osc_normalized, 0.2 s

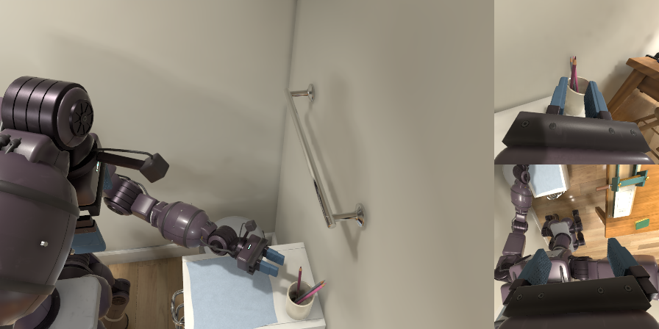R 443 -242 718, 0 0 -100, 0 -100 0, 94. L 768 -41 144, 81 -58 1, -58 -81 5, 31. Camera 601 -604 1173, 10 68 -73, 99 -14 1

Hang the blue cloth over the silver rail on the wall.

[0.082, 0.040, -0.184, 0.000, 0.000, 0.000, -0.64, -0.022, 0.038, -0.009, 0.066, 0.106, -0.055, 0.35]
